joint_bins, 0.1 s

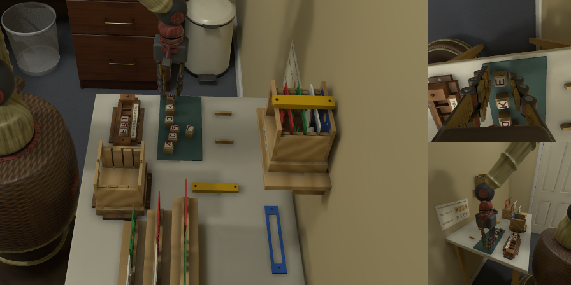R joints -33 0 39 100 0 41 -61, 434 258 852, 0 0 -100, 100 6 0, 31. Torso joints 115. Camera 628 -911 1979, -3 66 -75, 99 12 6

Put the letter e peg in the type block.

128 128 128 128 128 128 128 27 128
